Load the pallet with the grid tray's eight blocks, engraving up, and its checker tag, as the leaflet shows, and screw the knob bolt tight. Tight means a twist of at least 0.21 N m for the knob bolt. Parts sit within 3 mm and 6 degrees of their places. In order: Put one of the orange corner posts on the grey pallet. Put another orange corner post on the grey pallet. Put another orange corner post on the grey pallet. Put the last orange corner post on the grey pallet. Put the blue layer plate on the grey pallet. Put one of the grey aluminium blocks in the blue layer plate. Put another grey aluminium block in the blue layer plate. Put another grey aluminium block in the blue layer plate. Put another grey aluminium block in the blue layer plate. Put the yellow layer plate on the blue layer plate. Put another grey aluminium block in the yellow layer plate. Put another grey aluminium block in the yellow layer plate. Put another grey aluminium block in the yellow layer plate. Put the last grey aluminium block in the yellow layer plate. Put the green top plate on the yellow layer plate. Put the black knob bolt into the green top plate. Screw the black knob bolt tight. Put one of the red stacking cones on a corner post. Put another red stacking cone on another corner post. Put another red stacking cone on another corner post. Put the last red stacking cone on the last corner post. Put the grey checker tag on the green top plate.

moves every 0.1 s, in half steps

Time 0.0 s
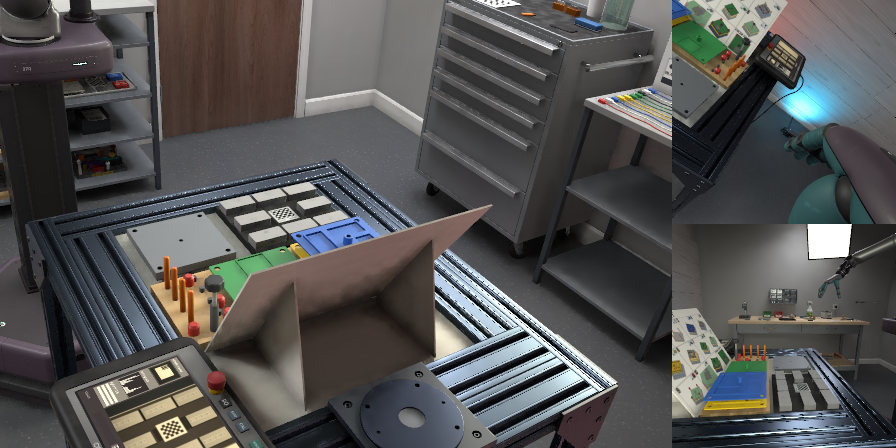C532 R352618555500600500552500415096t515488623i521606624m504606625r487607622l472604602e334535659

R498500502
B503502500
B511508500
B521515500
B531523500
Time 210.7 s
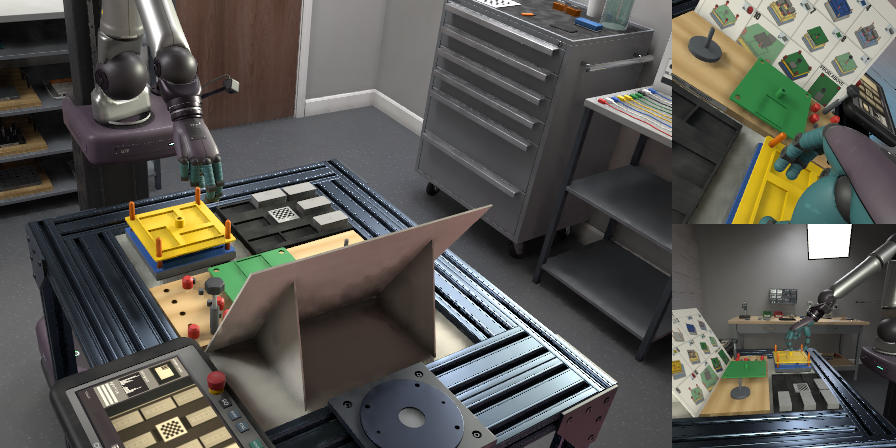C532 R456676546501600500548500412044t515517624i524576625m507576625r490540566l479539560e402571628

R563500572500494500500
R564502574500494500500
R566502574
R566504574500496500500
R564504576500496500500
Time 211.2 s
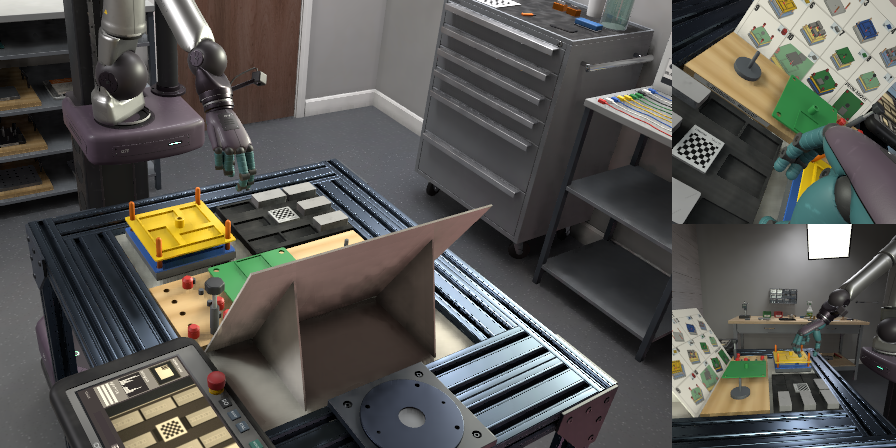C532 R469677560500600500551500414044t515517624i524576625m507576625r490540566l479539560e403571631

R559506571500496500500
R555508568500496500500
R546516557500496500500
R538524548
R527532536
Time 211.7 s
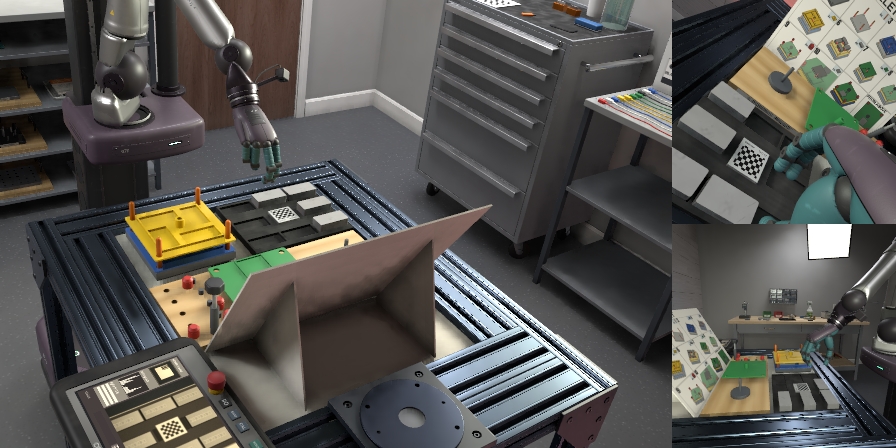C532 R480679573500600499553500415044t515517624i524576625m507576625r490540566l479539560e407571633

R518538527e543510512
R509542520
R506540513
R503532508
R501522506
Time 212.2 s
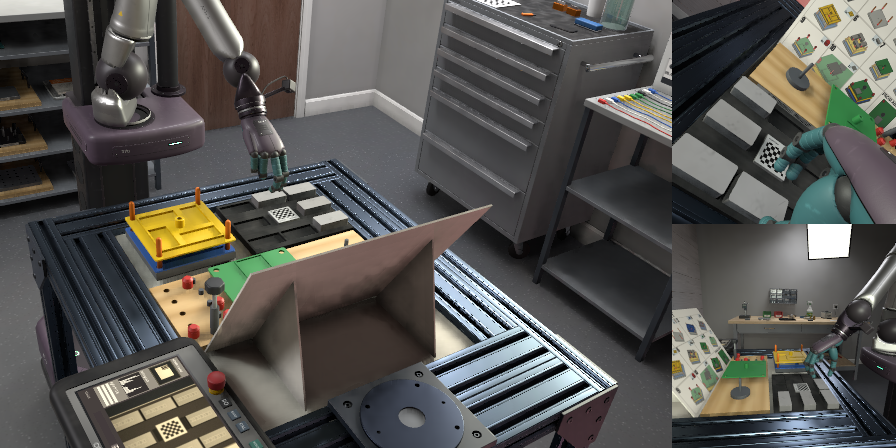C532 R483687577500600500554500416044t515517624i524576625m507576625r490540566l479539560e415573635

R499512504
hold
hold
hold
R498500500
R498504500
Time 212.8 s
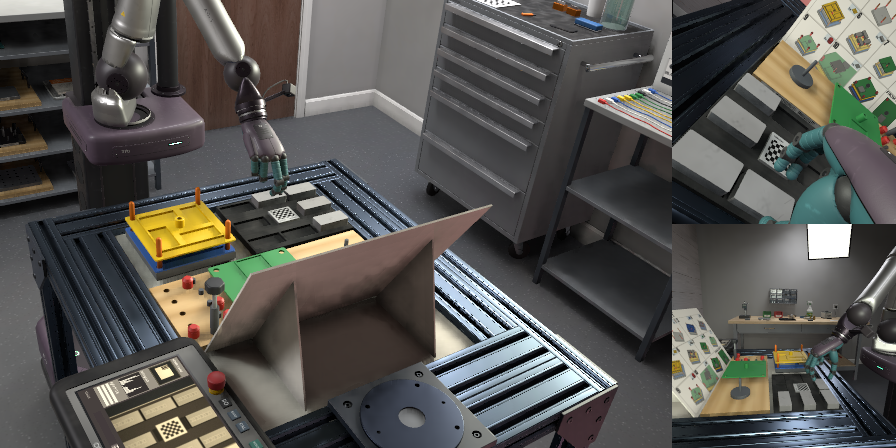C532 R484689577500600500554500416044t515517624i524576625m507576625r490540566l479539560e417574636

R498508498
R498512498
R498514498502498500500
R496518497
R496520497
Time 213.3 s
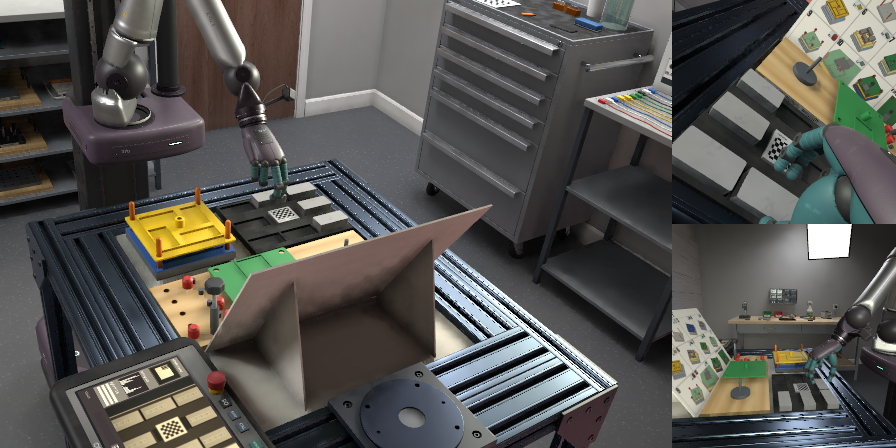C532 R484692577500600500554501416044t515517624i524576625m507576625r490540566l479539560e420574636

R496520499
R498518500
R498516500
R498512500
R496510499
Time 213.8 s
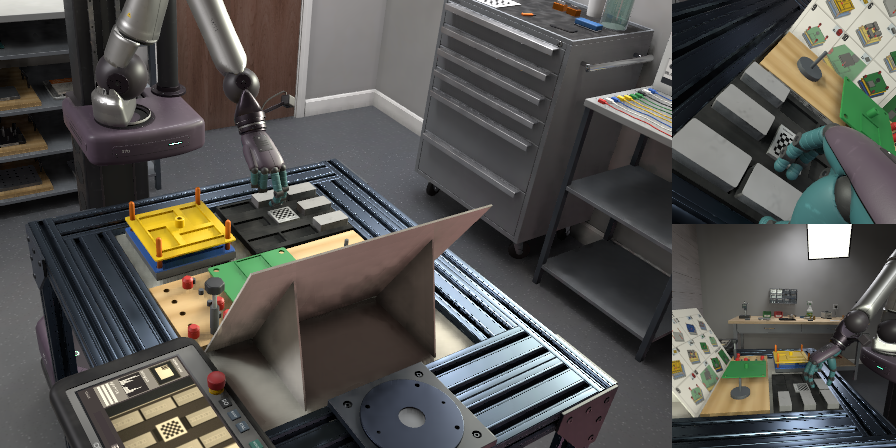C532 R484695577500600501554501416044t515517624i524576625m507576625r490540566l479539560e424576637

hold
hold
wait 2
Rt500505500i500495500m500496500
hold
Ri500495500m500496500
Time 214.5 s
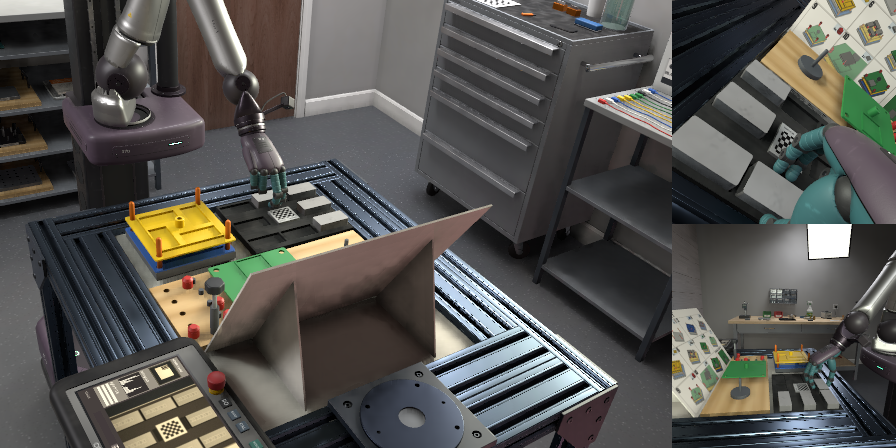C532 R483696577500600501554501416038t515521624i524573625m507573625r490540566l479539560e425576637

Rt500504500i500495500m500496500
Rt500499500i500495500m500496501
Ri500495500m500496501
Ri499500500m500496500
Ri500501500m500494500
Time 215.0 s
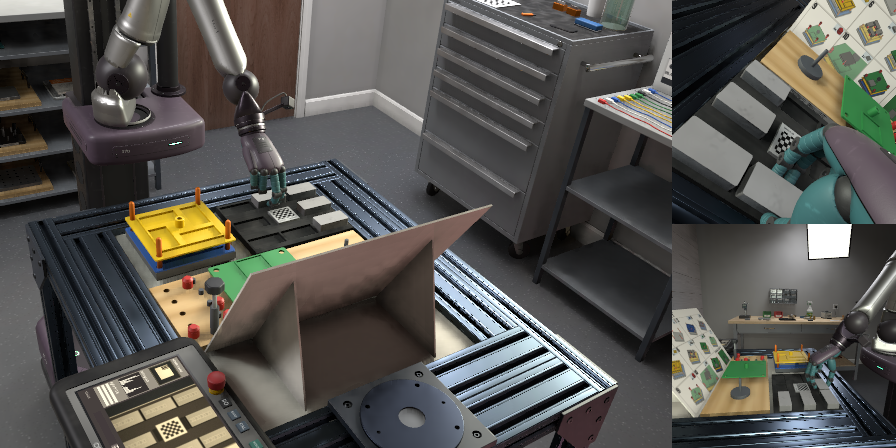C532 R483696577500600501554501416033t515520624i524568626m507569626r490540566l479539560e425576637

Rm500497500
Rt500511498i500493499m499495498r500500499l500500499
Rt501522495i499488497m499491496r500500497l500500497
Rt502529491i498484495m499486493
Ri498486496r500500497l501500497
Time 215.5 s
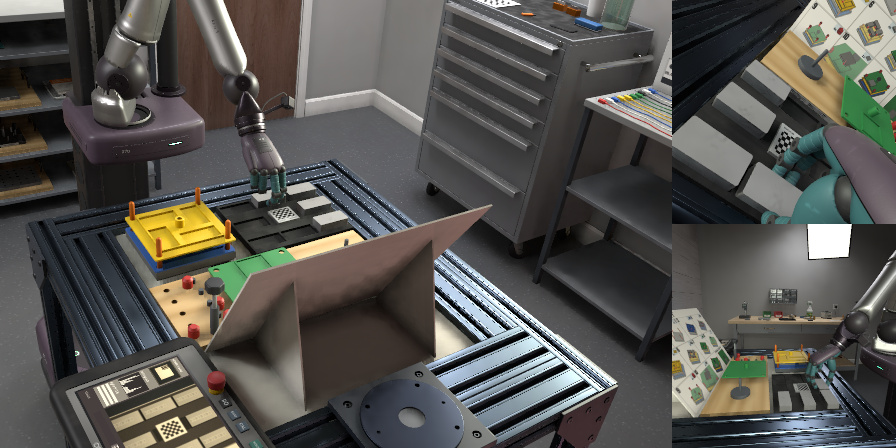C532 R483696577500600501554501416029t515523624i524566625m506566625r490540564l479539557e425576637

Rt503528491i498485495m499486494r500500497l501501497
Ri498485496r500500497
Rr500500497l500500498
R498496500r500500497l500500498
R498494500
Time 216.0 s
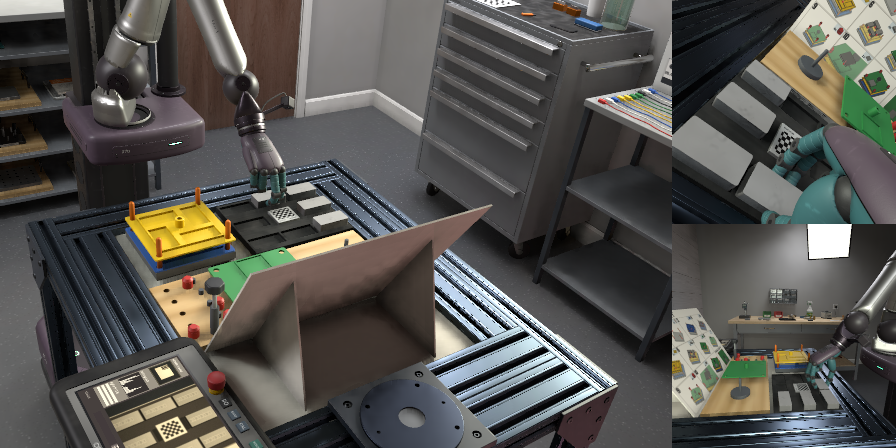C532 R483696577500600501554501416028t515523624i524566626m506566625r490540560l479539554e425576637

R498490500
R498484502t502528491i498485495r500501498l500501499
R498478502
R496470499
R496462499500502500500m500486495r499501499l500501499
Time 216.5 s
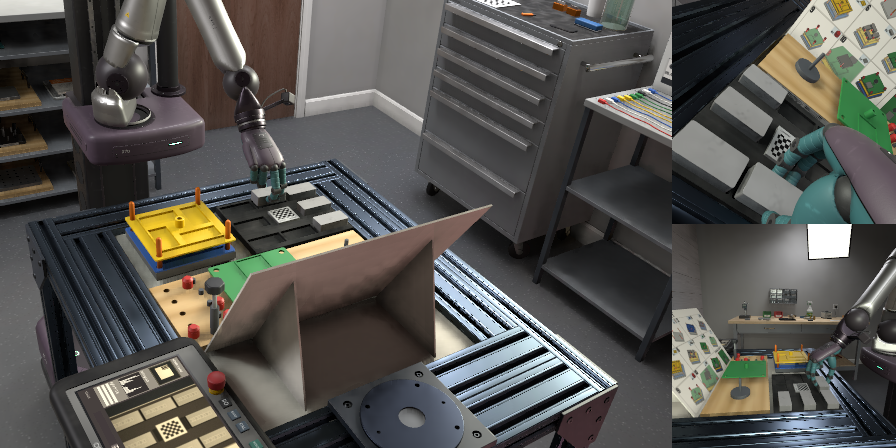C532 R483693577500600501554501416028t515523624i524566626m505566625r491541557l479541552e422575636

R496452499500506500500
R494444499500510500500
R493438495500518500500r500502499
R491436491500524500500
R488438486500532500500
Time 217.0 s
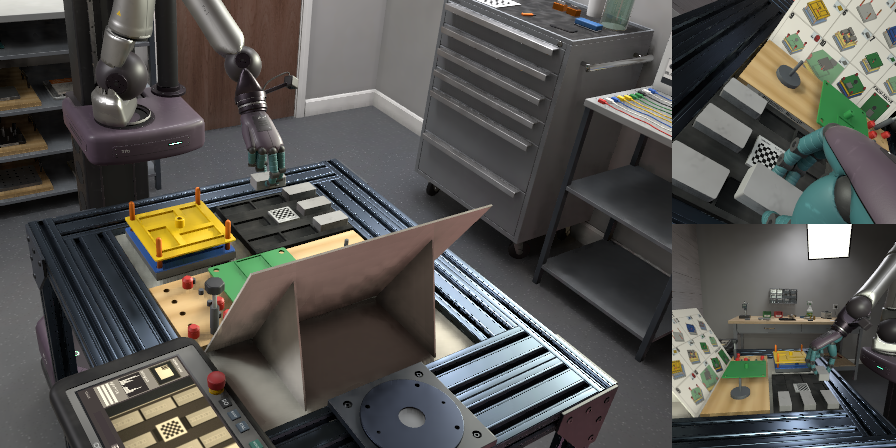C532 R483683576500600501547501412028t515523624i524566626m506566625r490543556l478541551e412572635

R484442484498538500500
R477454479498544500500
R471466474500546500500
R464478467500546500500
R459488462500546500500
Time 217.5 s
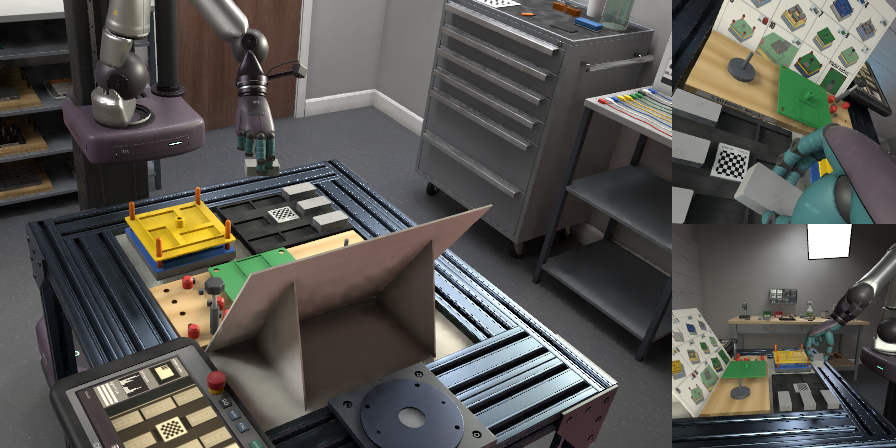C532 R479674571500600500520500402028t515523624i524566626m506566625r490543556l478541551e408571636

R457496460500548500500
R457498460500548500500
R459496460498548502500
R457496460498548502500
R457496460498548502500
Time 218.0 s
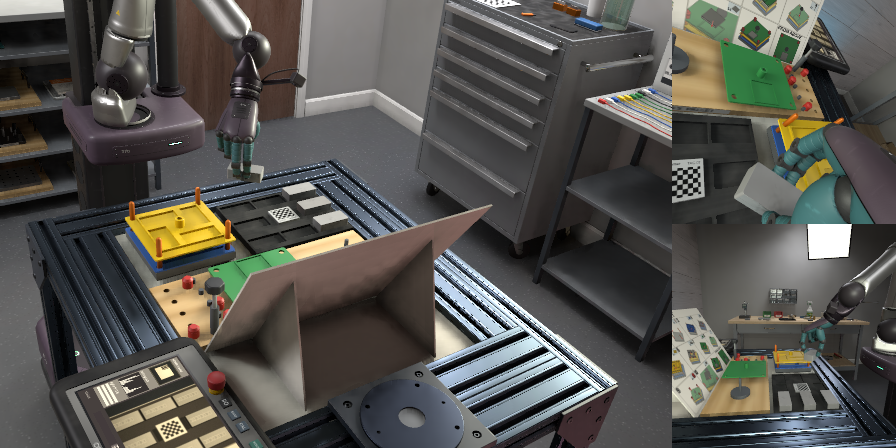C532 R471673563500600500486500401028t515523624i524566626m506566625r490543556l478541551e413572636

R456498457500548500500
R456498457500548500500
R458498458500548500500
R457498460500548500500
R457500462500548502500
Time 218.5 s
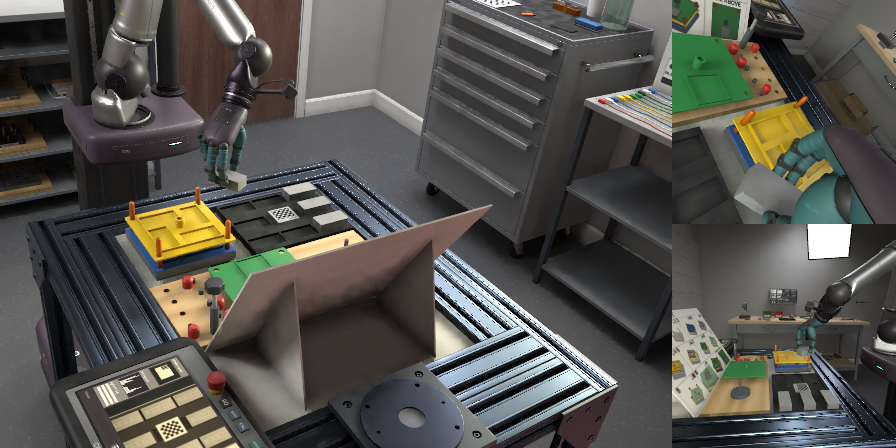C532 R462673554499600500454500411028t515523624i524566626m506566625r490543556l478541551e420574634

R455500461500548502500e546516492
R453500461498548502500
R453498461498546500500
R455500461498544500500
R460508466500540500500
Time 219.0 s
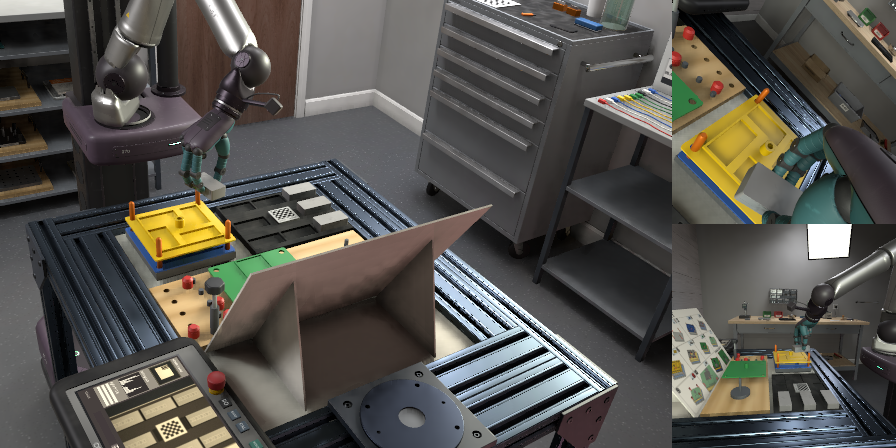C532 R454674547499600499428499431028t515523624i524566625m506566625r490543556l478541551e429578632

R468518471500534500500
R475528480500526500500
R480534487500518500500
R485536494
R490532497
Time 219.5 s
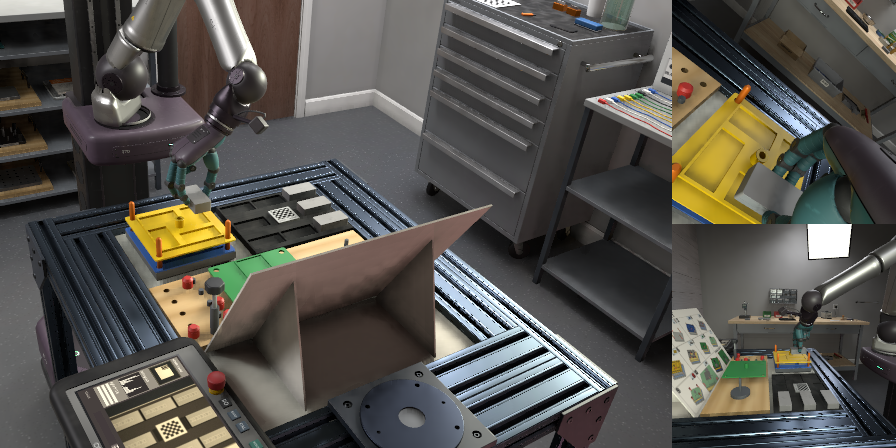C532 R449679542498600500417499444028t515523624i524566625m506566625r490543556l478541551e436582627

R494526497
R498516500
R498510500
hold
hold
